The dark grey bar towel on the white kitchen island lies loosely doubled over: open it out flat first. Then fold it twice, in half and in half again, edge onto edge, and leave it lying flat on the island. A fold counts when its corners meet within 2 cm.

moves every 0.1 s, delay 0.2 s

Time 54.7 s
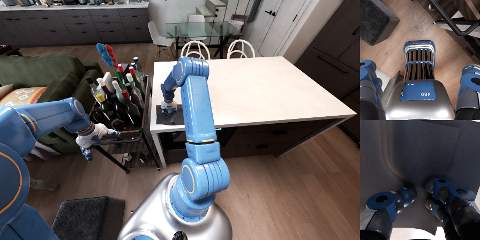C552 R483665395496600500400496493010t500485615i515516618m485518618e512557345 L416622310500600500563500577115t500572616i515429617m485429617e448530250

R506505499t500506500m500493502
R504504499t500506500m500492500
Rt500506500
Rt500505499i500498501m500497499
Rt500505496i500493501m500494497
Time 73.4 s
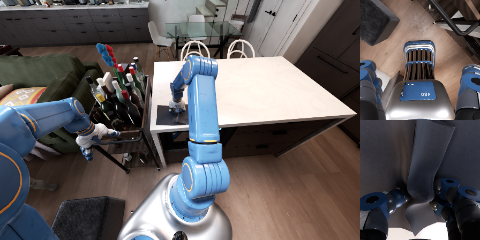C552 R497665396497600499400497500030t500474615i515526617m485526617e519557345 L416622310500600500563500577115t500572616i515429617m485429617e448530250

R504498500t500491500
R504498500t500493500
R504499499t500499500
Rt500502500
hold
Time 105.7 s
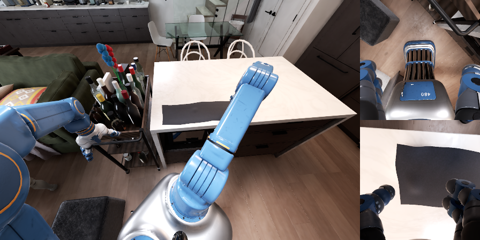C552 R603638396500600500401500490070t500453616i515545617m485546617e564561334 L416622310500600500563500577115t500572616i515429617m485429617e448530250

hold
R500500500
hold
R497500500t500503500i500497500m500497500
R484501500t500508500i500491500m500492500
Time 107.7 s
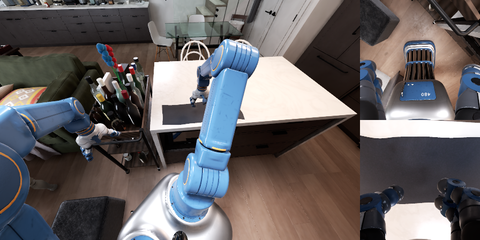C552 R531641395500600500400500491045t500465616i515533617m485533617e539542332 L416622310500600500563500577115t500572616i515429617m485429617e448530250

R448504501
R449504501
R449504500
R449504500
R452504501
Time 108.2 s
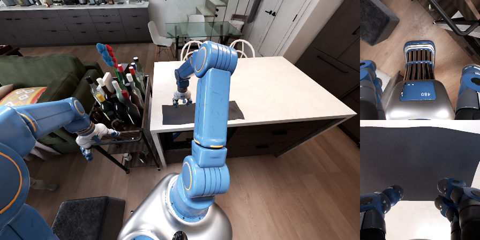C552 R503644395500600500400500492045t500465616i515533617m485533617e527544336 L416622310500600500563500577115t500572616i515429617m485429617e448530250

R456504501
R464503500
R472502500
R484501500
hold
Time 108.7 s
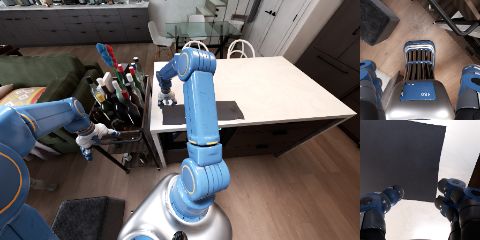C552 R479646395501600500400500492045t500465616i515533617m485533617e515549340 L416622310500600500563500577115t500572616i515429617m485429617e448530250

hold
hold
hold
R500509499
R499519499
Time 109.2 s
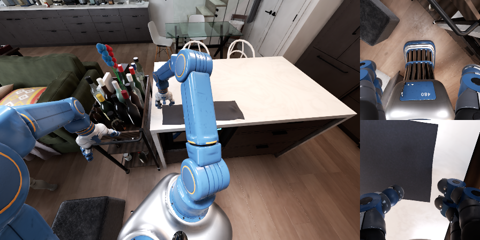C552 R477646395500600500400500492045t500465616i515533617m485534617e512550341 L416622310500600500563500577115t500572616i515429617m485429617e448530250

R499527499500499500500
R499529499
R500527499500499501500
R500522499
R499516499500499500500
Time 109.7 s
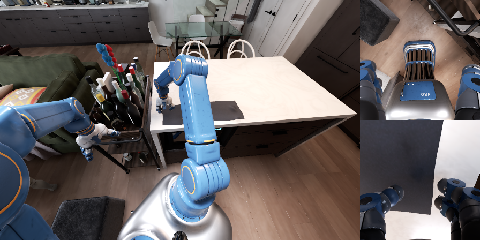C552 R476658395500600500400500491045t500465616i515533617m485534617e510555344 L416622310500600500563500577115t500572616i515429617m485429617e448530250

R499511499500499500500
R499506499
hold
hold
hold
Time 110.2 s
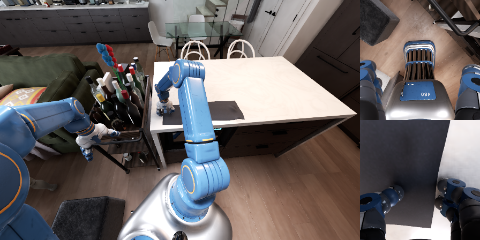C552 R476665395500600500401500489045t500465616i515533617m485534617e509560346 L416622310500600500563500577115t500572616i515429617m485429617e448530250

R500501500
R501502500
hold
Rt500499500
hold
hold
Rt500504500i500495500m500495500
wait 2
R499502500t500504500i500495500m500495500
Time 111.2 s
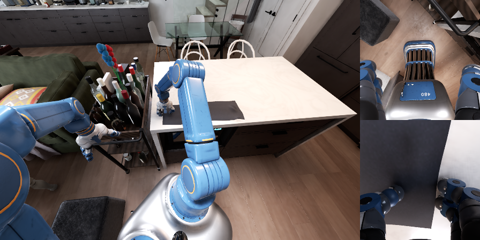C552 R476665395500600500401500489045t500466616i515533617m485533617e509560347 L416622310500600500563500577115t500572616i515429617m485429617e448530250

R498502499500500501500t500505500i500495500m500495500
Rm500495500
Rt500505500i500495500m500495500
R499503500t500505500i500495500m500495500
R499503500500500502500t500505500i500495500m500495500
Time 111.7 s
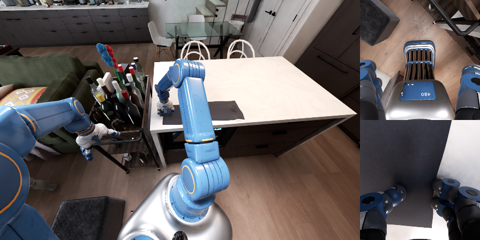C552 R476665395500600500401500489035t500469616i515526617m485527618e509560347 L416622310500600500563500577115t500572616i515429617m485429617e448530250

Rt500506500i500495500m500494500
R498502499t500506500i500495500m500494500
Rt500506500i500495500m500494500
R498503500t500506500i500495500m500494500
Rt500507499i500494500m500493500
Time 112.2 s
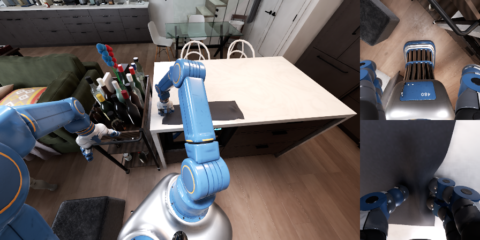C552 R476665395499600500401499489024t500473616i515520618m485520618e509560346 L416622310500600500563500577115t500572616i515429617m485429617e448530250

Rt500507499i500494501m500492502
R499504499t500507499i500493502m500492501
Rt500506499i500492501m500493500
R501504499499500501500t500505500i500493500
R502504500t500505500m500497499
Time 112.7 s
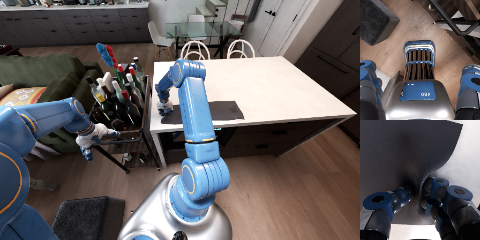C552 R475665395498600501401499489009t500481616i515514619m485510619e509560346 L416622310500600500563500577115t500572616i515429617m485429617e448530250

Rt500505500i501496499
Rt500505500
Rt500506500
Rt500500499i501500500m500498499
Rt500502498m500500501
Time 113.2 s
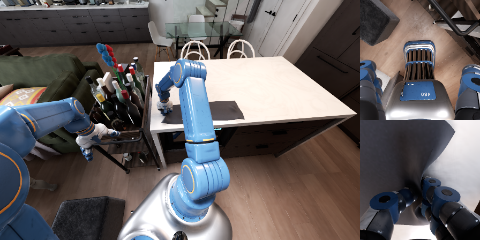C552 R476665395497600500401497489000t500487616i515508620m485508619e510560347 L416622310500600500563500577115t500572616i515429617m485429617e448530250

Rt500506496i500496498m500496498
Rt500510495i500493497m500493497
Rt500510494i500492496m500493496
R502500500
R504493500500500499500
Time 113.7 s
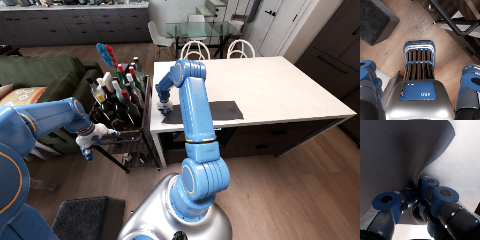C552 R475665395497600500401497489000t500489615i515507619m484506619e510560347 L416622310500600500563500577115t500572616i515429617m485429617e448530250

R506484500500500498500
R508475500500500498500t500508495
R512471501
R515473501500500499500
R515479501
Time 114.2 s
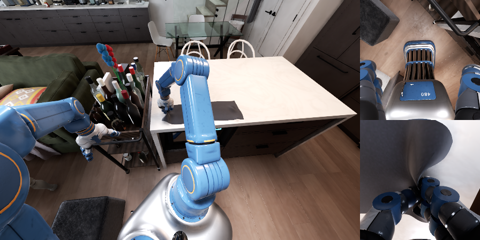C552 R479657395500600500401500489000t500490615i516507619m484507619e512556344 L416622310500600500563500577115t500572616i515429617m485429617e448530250

R509488501
hold
hold
hold
hold
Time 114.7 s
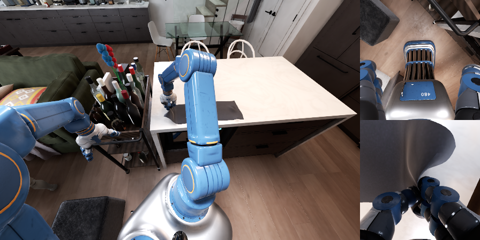C552 R483650395500600500401500489000t500490615i516507619m484507619e516550341 L416622310500600500563500577115t500572616i515429617m485429617e448530250

hold
hold
hold
hold
hold
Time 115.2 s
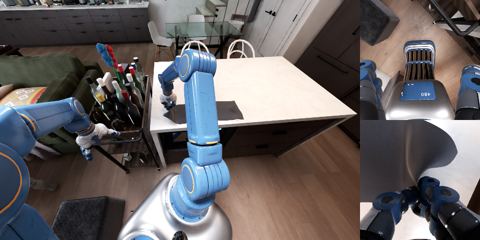C552 R483650395500600500401500489000t500490615i516507619m484507619e515550341 L416622310500600500563500577115t500572616i515429617m485429617e448530250

hold
hold
hold
hold
R503498499
R517492501
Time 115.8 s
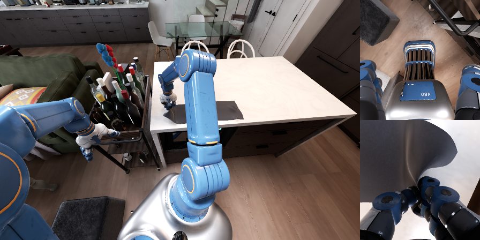C552 R483650395500600500401500489000t500490615i516507619m484507619e515550341 L416622310500600500563500577115t500572616i515429617m485429617e448530250

R532484503
R542479503
R546478503
R547480503
R548484503
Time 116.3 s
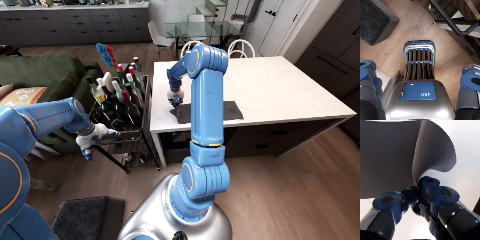C552 R498643397500600500401500489000t500490615i516507619m484507619e522546338 L416622310500600500563500577115t500572616i515429617m485429617e448530250

R550489504
R552493504
R552496504
R551496504
R551498504500501500500
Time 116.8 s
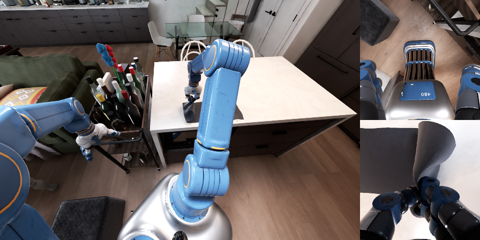C552 R525636399500600500401500489000t500490615i516507619m484507619e534542333 L416622310500600500563500577115t500572616i515429617m485429617e448530250

R552500504
R551505504
R550510504
R550513504
R549514503
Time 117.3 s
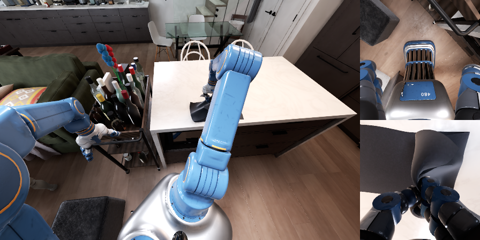C552 R553637401500600500400500490000t500490615i516507619m484507619e543545333 L416622310500600500563500577115t500572616i515429617m485429617e448530250

R546514503
R541512503
R535510502
R527508502
R515504501
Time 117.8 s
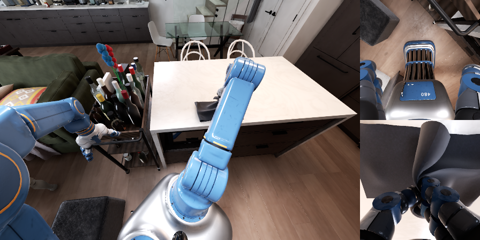C552 R577644403500600500400500490000t500490615i516507619m484507619e553556337 L416622310500600500563500577115t500572616i515429617m485429617e448530250

R505501500
hold
hold
hold
hold
